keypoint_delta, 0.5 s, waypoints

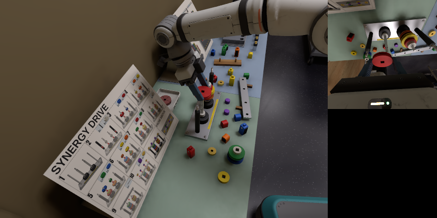R 74 453 487, 41 90 -17, 37 0 93, 56. Camera 638, -9 73 67, 99 12 0

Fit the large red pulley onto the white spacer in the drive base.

R501510517503502511497501492
